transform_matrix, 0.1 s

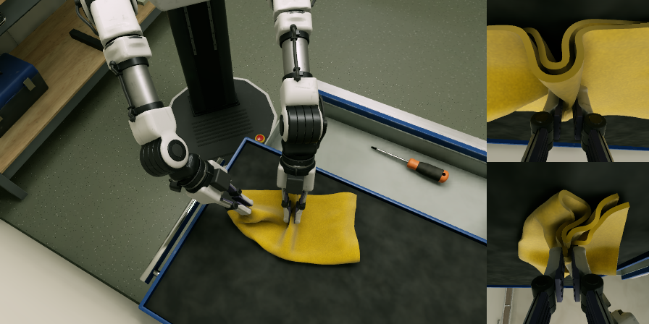R 785 -68 1017, 31 55 -78, -87 49 -1, 7. L 827 28 994, 44 -18 -88, 45 89 4, 9. Camera 1087 -117 1766, -47 9 -88, 28 96 -5
right matrix: -0.378 -0.871 0.314 0.785 -0.677 0.491 0.548 -0.068 -0.631 -0.006 -0.775 1.017; gripper: 0.007
left matrix: -0.779 0.448 0.439 0.827 0.413 0.893 -0.179 0.028 -0.472 0.042 -0.881 0.994; gripper: 0.009

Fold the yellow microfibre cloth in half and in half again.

right matrix: -0.375 -0.873 0.311 0.785 -0.679 0.487 0.550 -0.070 -0.631 -0.005 -0.775 1.007; gripper: 0.004
left matrix: -0.784 0.448 0.430 0.827 0.395 0.894 -0.212 0.029 -0.479 0.004 -0.878 0.993; gripper: 0.006
